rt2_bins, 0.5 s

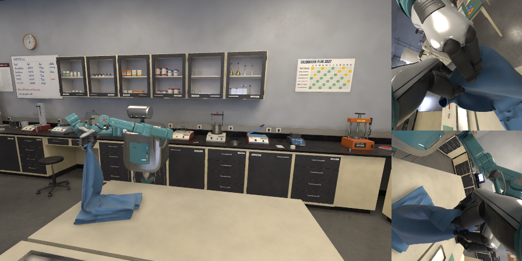R 539 -116 445, 35 25 -90, -46 89 7, 1, tips 15 36 125, 22 51 126, 5 53 126. L 594 -96 435, 22 7 -97, -46 89 -4, 0, tips 16 -37 125, 22 -50 126, 5 -49 125. Base. Camera 1535 863 778, -96 -23 -18, -24 97 1

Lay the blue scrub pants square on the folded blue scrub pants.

0 127 124 128 125 127 128 255 128 128 128 128 128 128 128 128 128 126 124 129 130 125 128 255 128 128 128 128 128 128 128 128 128 128 128 128
